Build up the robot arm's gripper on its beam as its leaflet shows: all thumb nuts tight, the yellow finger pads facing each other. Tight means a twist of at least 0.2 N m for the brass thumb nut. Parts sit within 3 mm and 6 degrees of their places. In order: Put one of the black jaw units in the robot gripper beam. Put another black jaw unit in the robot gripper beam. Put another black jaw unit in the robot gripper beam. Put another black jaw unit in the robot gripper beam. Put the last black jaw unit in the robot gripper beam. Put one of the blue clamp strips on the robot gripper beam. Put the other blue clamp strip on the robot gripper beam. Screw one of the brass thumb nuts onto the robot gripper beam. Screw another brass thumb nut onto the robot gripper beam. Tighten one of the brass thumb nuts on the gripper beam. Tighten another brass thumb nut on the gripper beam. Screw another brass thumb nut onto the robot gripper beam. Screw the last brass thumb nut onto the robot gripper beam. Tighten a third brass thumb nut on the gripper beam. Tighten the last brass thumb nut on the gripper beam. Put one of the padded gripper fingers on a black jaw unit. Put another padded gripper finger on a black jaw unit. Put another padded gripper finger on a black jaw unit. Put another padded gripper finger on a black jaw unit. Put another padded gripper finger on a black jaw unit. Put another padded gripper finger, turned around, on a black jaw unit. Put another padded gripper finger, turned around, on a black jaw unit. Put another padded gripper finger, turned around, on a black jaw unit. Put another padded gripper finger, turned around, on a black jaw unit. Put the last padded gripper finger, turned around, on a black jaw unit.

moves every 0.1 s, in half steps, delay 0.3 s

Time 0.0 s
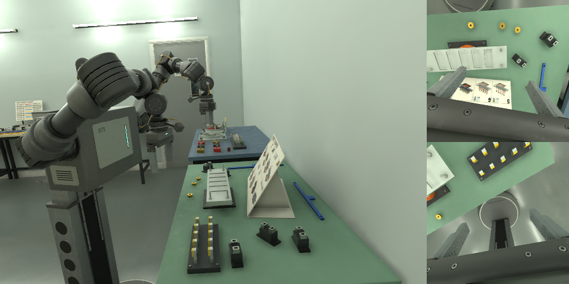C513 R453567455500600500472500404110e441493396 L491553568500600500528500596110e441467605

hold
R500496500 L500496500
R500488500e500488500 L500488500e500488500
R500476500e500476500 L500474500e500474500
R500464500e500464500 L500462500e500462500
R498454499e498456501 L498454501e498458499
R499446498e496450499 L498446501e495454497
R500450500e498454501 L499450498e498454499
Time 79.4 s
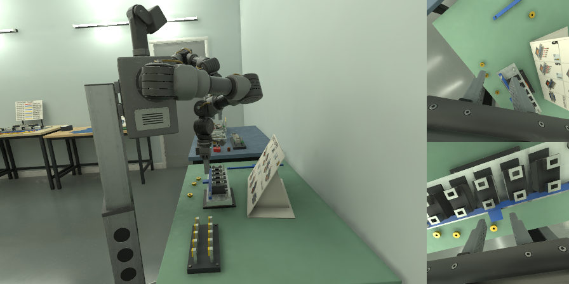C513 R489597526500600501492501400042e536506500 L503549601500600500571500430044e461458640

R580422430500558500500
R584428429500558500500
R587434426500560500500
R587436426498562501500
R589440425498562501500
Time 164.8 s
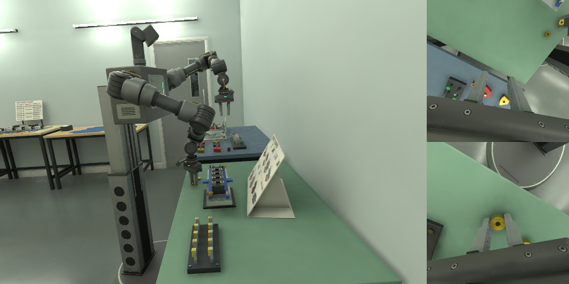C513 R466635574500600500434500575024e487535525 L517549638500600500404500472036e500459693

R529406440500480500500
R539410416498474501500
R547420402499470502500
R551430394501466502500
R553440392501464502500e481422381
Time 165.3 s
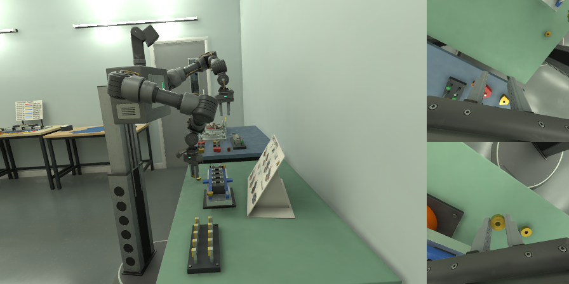C513 R469620568501600500428501569024e491523518 L517549638500600499404500472036e500459693

R553450387500464500500e469428382
R555458385500464500500
R556462382500462500500
R558470382500462500500
R558476380498462501500
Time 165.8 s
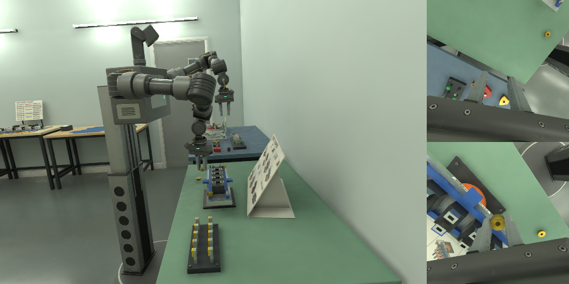C513 R482602540500600500411500545024e489501489 L517549638500600500404500472036e500459693

R559484377498462501500
R558492382500460500500
R555506387500462500500e460506455
R552524396499466498500
R538536421499474498500
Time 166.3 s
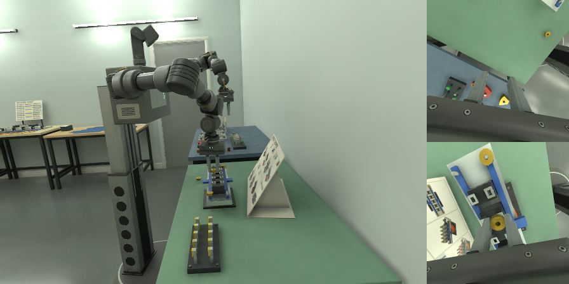C513 R497595509500600500401500512024e475491464 L517549638500600500404500472036e500459693

R521540457499486498500
R506534486498494501500
R502522499
R501514502
R498510501
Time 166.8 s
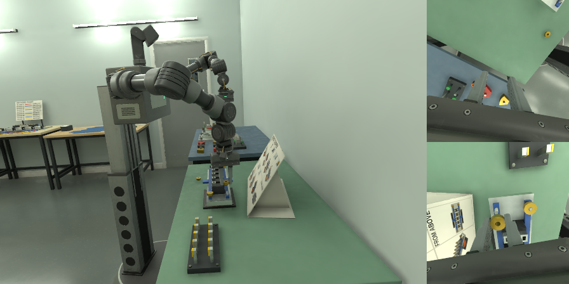C513 R508601486500600501401500487024e469495457 L517549638500600500404500472036e500459693

R500506500
R500502500
hold
hold
hold
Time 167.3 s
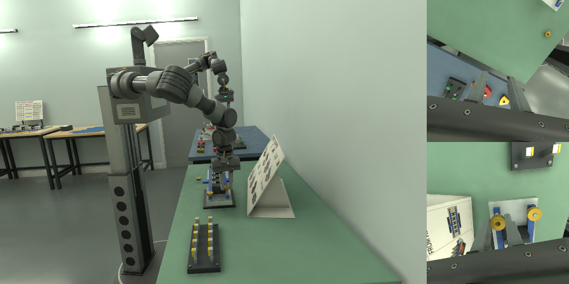C513 R508605486500600500401500486024e469498458 L517549638500600500404500472036e500459693

hold
R500500500
R502502501502500499500
R503504503
R502506501
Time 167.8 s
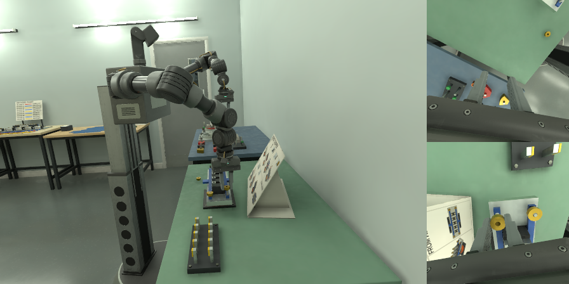C513 R508605486500600500401500486024e470498458 L517549638500600500404500472036e500459693

R500510500
R498512501
R498510501
R500510500
R500510500
